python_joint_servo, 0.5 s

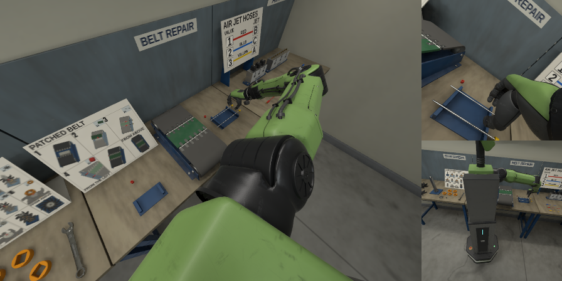R joints -44 83 61 19 92, 346 -689 128, 14 -4 -99, 96 -23 14, 30, tips 15 24 124, 23 70 125, 6 69 126, -10 40 66. Torso joints 769. Base. Head -56 56. Camera 90 -60 732, 31 -46 -83, -83 -56 0
arm.servo_j([-0.776, 1.453, 1.058, 0.337, 1.613])
arm.gripper.move(0.030)
arm.move_thumb(0.015, 0.024, 0.124)
arm.move_index(0.023, 0.070, 0.125)
arm.move_middle(0.006, 0.069, 0.126)
arm.move_ring(-0.010, 0.040, 0.066)
torso.move(0.769)
base.move(0.000, 0.000, 0.000)
head.move(-0.978, 0.980)

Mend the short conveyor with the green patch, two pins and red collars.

arm.servo_j([-0.785, 1.468, 1.044, 0.362, 1.629])
arm.move_ring(-0.009, 0.040, 0.066)
torso.move(0.711)
